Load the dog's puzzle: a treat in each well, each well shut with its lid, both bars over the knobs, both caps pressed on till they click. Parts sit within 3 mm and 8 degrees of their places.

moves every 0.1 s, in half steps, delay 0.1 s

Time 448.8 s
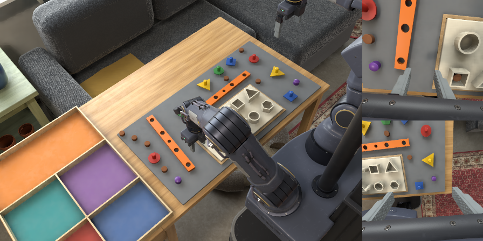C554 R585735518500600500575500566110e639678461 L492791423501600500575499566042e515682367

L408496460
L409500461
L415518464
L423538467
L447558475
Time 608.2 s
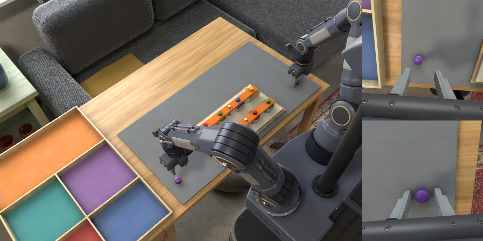C554 R607810515500600500575500566044e631686478 L476791399501600501575499566044e517681357

L495542493
L501530498
L503518500
hold
hold
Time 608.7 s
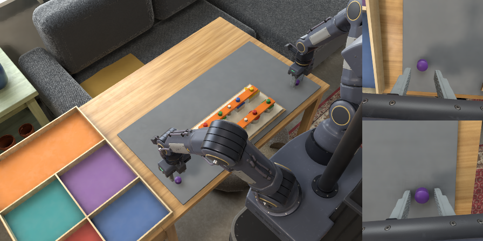C554 R607810515500600500575500566044e631686478 L475798398500600500575499566044e513683359

hold
R501498498500500500471 L500500500
hold
hold
hold
hold
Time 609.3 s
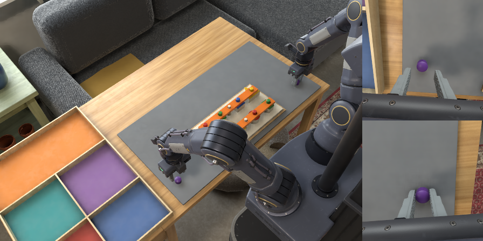C554 R607810515500600500575500566025e631686478 L475799398500600500575500566044e513683359

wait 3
R500492500
R501480498
R501464498
R500452497
R497436497
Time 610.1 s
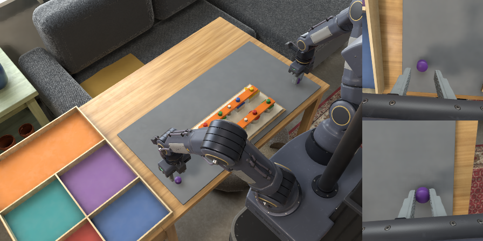C554 R607806515500600500575500566025e633684475 L475799398500600500575500566044e513683359

R491426492
R470430482
R450444472
R431468464
R422486459
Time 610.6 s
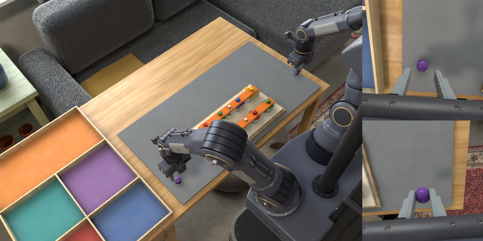C554 R601790512500600501575500566025e638680465 L475799398500600500575500566044e513683360

R419496453
R420500452
R416500451
R416502454
R415500455
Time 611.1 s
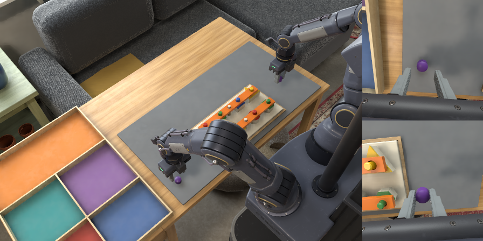C554 R578789499500600500575500566025e628680467 L475799398500600500575500566044e513683360

R416498456
R417496455
R417496455
R416496454
R416498454
